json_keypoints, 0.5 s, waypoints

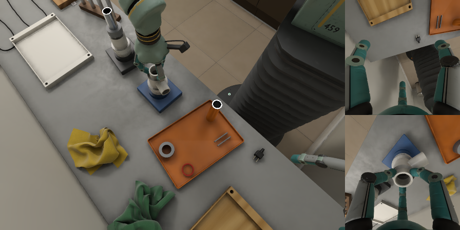R 423 -407 1005, 0 0 -100, 100 3 0, 35, tips 0 -23 146, 22 14 146, -24 14 146. L 476 105 1121, 0 0 -100, 0 -100 0, 142, tips 0 82 147, 71 -41 147, -71 -41 147. Base. Camera 657 -151 1511, -26 -22 -94, -59 81 -3
{"right": {"points": [423.1, -407.1, 1125.0, 395.7, -407.6, 1005.0, 450.6, -406.0, 1005.0], "thumb": [0.0, -23.3, 145.8], "index": [21.9, 13.6, 146.3], "middle": [-23.5, 13.9, 146.1]}, "left": {"points": [476.5, 104.4, 1240.7, 476.4, 23.6, 1120.5, 476.2, 185.7, 1120.8], "thumb": [0.0, 82.0, 146.6], "index": [71.1, -41.0, 146.5], "middle": [-71.1, -41.0, 146.5]}, "base": [0.0, 0.0, 0.000]}

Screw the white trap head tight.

{"right": {"points": [424.0, -407.0, 1124.2, 395.6, -405.9, 1004.3, 452.1, -407.2, 1004.2], "thumb": [0.0, -25.2, 145.9], "index": [23.3, 14.1, 146.4], "middle": [-25.3, 14.6, 146.2]}, "left": {"points": [476.6, 104.4, 1240.5, 476.7, 23.6, 1120.3, 476.6, 185.7, 1120.7]}, "base": [0.4, 0.4, 0.000]}
